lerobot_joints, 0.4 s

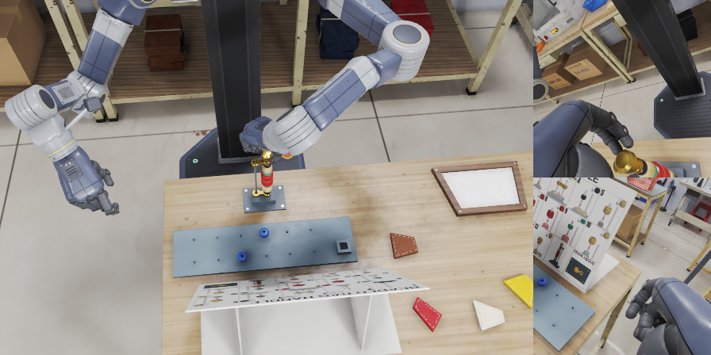R joints 47 48 -31 90 58 -96 -2, 529 -271 203, -9 33 -94, 97 26 0, 28, tips 16 17 107, 16 76 108, 6 44 74, -10 40 66, -22 39 59. L joints 20 89 -88 67 124 -99 -99, 443 52 196, 0 1 -100, 87 50 0, 28, tips 15 -25 124, 24 -67 125, 7 -68 125, -10 -43 56, -22 -42 51. Torso joints 562. Base. Camera 1102 -11 1101, -55 5 -83, 9 100 0
{"right_j1.pos": 47.0, "right_j2.pos": 48.3, "right_j3.pos": -31.0, "right_j4.pos": 89.8, "right_j5.pos": 57.9, "right_j6.pos": -96.5, "right_j7.pos": -1.8, "right_grip.pos": 29, "right_thumb_x.pos": 16.1, "right_thumb_y.pos": 17.4, "right_thumb_z.pos": 106.5, "right_index_x.pos": 16.3, "right_index_y.pos": 76.3, "right_index_z.pos": 107.6, "right_middle_x.pos": 6.3, "right_middle_y.pos": 43.6, "right_middle_z.pos": 74.1, "right_ring_x.pos": -9.9, "right_ring_y.pos": 39.9, "right_ring_z.pos": 65.8, "right_little_x.pos": -21.5, "right_little_y.pos": 39.2, "right_little_z.pos": 59.4, "left_j1.pos": 19.7, "left_j2.pos": 89.0, "left_j3.pos": -87.9, "left_j4.pos": 67.0, "left_j5.pos": 124.3, "left_j6.pos": -99.2, "left_j7.pos": -99.4, "left_grip.pos": 29, "left_thumb_x.pos": 15.0, "left_thumb_y.pos": -24.6, "left_thumb_z.pos": 124.2, "left_index_x.pos": 24.4, "left_index_y.pos": -67.2, "left_index_z.pos": 125.4, "left_middle_x.pos": 6.6, "left_middle_y.pos": -67.9, "left_middle_z.pos": 125.5, "left_ring_x.pos": -10.3, "left_ring_y.pos": -42.9, "left_ring_z.pos": 56.1, "left_little_x.pos": -22.0, "left_little_y.pos": -41.7, "left_little_z.pos": 51.2, "t1.pos": 561.6, "forward.pos": 0.0, "left.pos": 0.0, "turn_left.pos": 0.0}

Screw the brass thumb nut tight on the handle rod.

{"right_j1.pos": 46.9, "right_j2.pos": 48.3, "right_j3.pos": -31.0, "right_j4.pos": 89.8, "right_j5.pos": 57.9, "right_j6.pos": -96.5, "right_j7.pos": -1.8, "right_grip.pos": 29, "right_thumb_x.pos": 16.2, "right_thumb_y.pos": 17.3, "right_thumb_z.pos": 106.6, "right_index_x.pos": 16.0, "right_index_y.pos": 76.8, "right_index_z.pos": 107.3, "right_middle_x.pos": 6.3, "right_middle_y.pos": 43.7, "right_middle_z.pos": 73.7, "right_ring_x.pos": -9.9, "right_ring_y.pos": 39.9, "right_ring_z.pos": 65.8, "right_little_x.pos": -21.6, "right_little_y.pos": 39.2, "right_little_z.pos": 59.3, "left_j1.pos": 38.5, "left_j2.pos": 89.2, "left_j3.pos": -88.6, "left_j4.pos": 90.8, "left_j5.pos": 117.5, "left_j6.pos": -66.7, "left_j7.pos": -52.0, "left_grip.pos": 37, "left_thumb_x.pos": 15.0, "left_thumb_y.pos": -21.6, "left_thumb_z.pos": 124.2, "left_index_x.pos": 23.5, "left_index_y.pos": -72.2, "left_index_z.pos": 125.4, "left_middle_x.pos": 6.5, "left_middle_y.pos": -72.3, "left_middle_z.pos": 125.4, "left_ring_x.pos": -10.3, "left_ring_y.pos": -39.4, "left_ring_z.pos": 64.2, "left_little_x.pos": -20.9, "left_little_y.pos": -39.7, "left_little_z.pos": 58.7, "t1.pos": 561.3, "forward.pos": 0.0, "left.pos": 0.0, "turn_left.pos": 0.0}
